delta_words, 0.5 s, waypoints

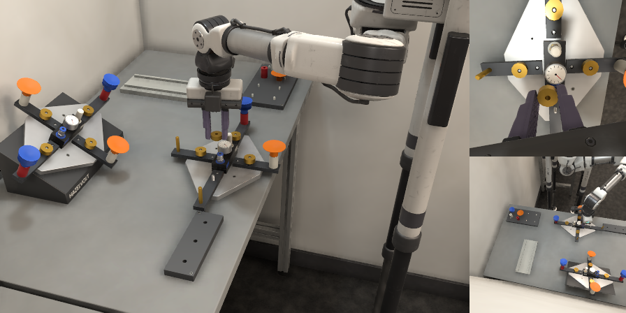R -44 613 998, 1 100 0, 100 -1 -9, 25. Base. Camera 1573, 0 56 83, 100 1 0

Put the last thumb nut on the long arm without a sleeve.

R left 1 down 31 near 76 ccw 37 close 25 B500500500
